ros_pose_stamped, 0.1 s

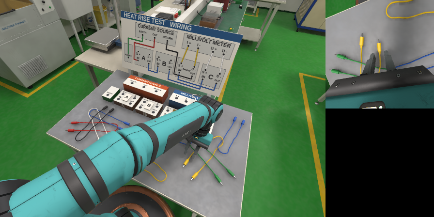R 375 -231 851, -36 11 -93, 30 95 0, 26. Camera 67 -167 1484, 64 13 -76, 21 -98 2
pose: {position: {x: 0.3750, y: -0.2312, z: 0.8508}, orientation: {x: -0.150, y: -0.970, z: -0.029, w: 0.189}}
gripper: {position: 0.0257}

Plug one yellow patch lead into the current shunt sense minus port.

pose: {position: {x: 0.3686, y: -0.2294, z: 0.8407}, orientation: {x: -0.150, y: -0.970, z: -0.029, w: 0.189}}
